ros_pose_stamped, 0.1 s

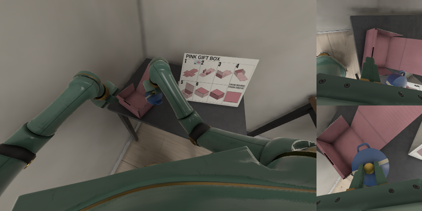R 500 -61 1022, 37 8 -93, 24 -97 1, 24. L 480 142 1023, 40 -15 -91, 55 -75 36, 0. Base. Camera 108 -13 1461, 56 -11 -82, -19 -98 0
right_pose: {position: {x: 0.4998, y: -0.0606, z: 1.0219}, orientation: {x: -0.974, y: -0.121, z: -0.190, w: 0.019}}
right_gripper: {position: 0.0241}
left_pose: {position: {x: 0.4805, y: 0.1419, z: 1.0231}, orientation: {x: 0.921, y: 0.324, z: 0.167, w: 0.138}}
left_gripper: {position: 0.0000}
base: {forward: 0.0000, left: 0.0000, turn_left: 0.000}

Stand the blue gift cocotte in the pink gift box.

right_pose: {position: {x: 0.5132, y: -0.0369, z: 1.0238}, orientation: {x: -0.970, y: -0.150, z: -0.190, w: 0.029}}
right_gripper: {position: 0.0010}
left_pose: {position: {x: 0.4801, y: 0.1419, z: 1.0233}, orientation: {x: 0.921, y: 0.324, z: 0.167, w: 0.138}}
left_gripper: {position: 0.0009}
base: {forward: -0.0001, left: -0.0001, turn_left: 0.000}
